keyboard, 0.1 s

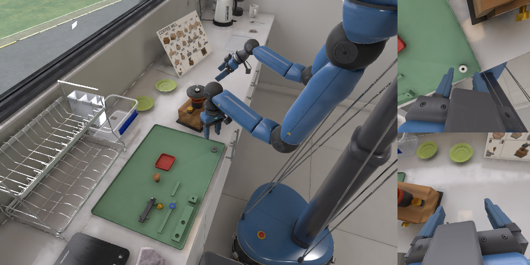R 120 735 1171, -64 75 13, 20 0 98, 94. L 66 793 770, 2 100 -5, 87 1 50, 46. Base. Camera 1737, 1 71 70, 100 -1 0

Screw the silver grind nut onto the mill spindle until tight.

L> d2 f5 s2 q4
